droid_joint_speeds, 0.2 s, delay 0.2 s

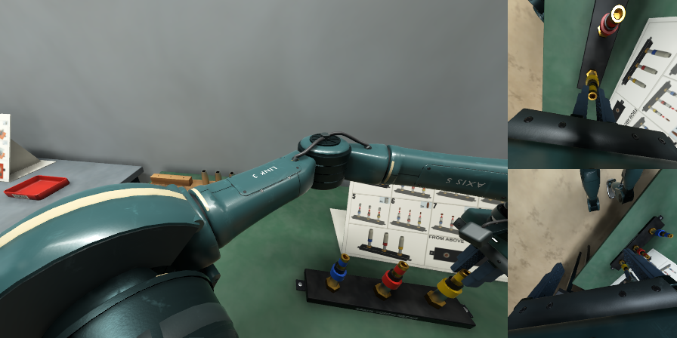R joints 115 48 -68 118 -53 115 -98, 300 -185 341, 0 0 -100, 0 100 0, 110. L joints 93 -1 -88 62 -89 93 -163, 512 -58 139, 2 0 -100, 73 69 1, 15. Torso joints 376. Base. Head 50 32. Camera 87 69 486, 55 65 -53, 77 -64 0

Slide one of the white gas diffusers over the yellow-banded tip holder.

[0.00, 0.00, 0.00, 0.00, 0.00, 0.00, 0.00, 0.00, 0.00, 0.00, 0.00, 0.00, 0.00, 0.00, 0.00, 0.73, 0.000, 0.000, 0.000, 0.00, 0.00, 0.00]
